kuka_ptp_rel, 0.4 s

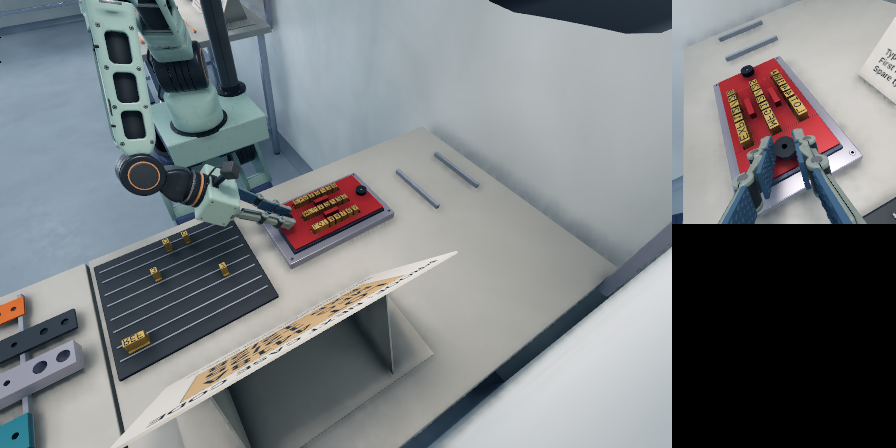R joints 19 28 -8 123 62 63 32, 442 37 63, 19 74 -64, 97 -25 0, 24. Torso joints 313. Base. Camera 920 -140 618, -54 36 -76, 54 84 1

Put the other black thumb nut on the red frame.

PTP_REL {A1 0.18, A2 0.48, A3 0.01, A4 0.03, A5 0.15, A6 -0.15, A7 -0.57}
GRIP(14.8)
